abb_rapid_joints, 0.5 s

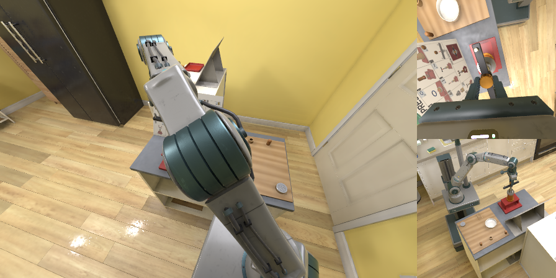R joints -87 33 -47 66 24 90 140, 335 487 1122, 0 0 -100, -100 7 0, 29. Torso joints 454. Camera -4 182 1464, 62 26 -74, 39 -92 0
MoveAbsJ [-86.9,33.0,-46.7,65.8,23.5,89.9,139.6], vmax, fine, tool0;
g_MoveTo 28.7;
Set_torso [454.3];

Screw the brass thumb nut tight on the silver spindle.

MoveAbsJ [-86.8,33.0,-46.6,65.8,23.5,89.9,139.4], vmax, fine, tool0;
g_MoveTo 40.7;
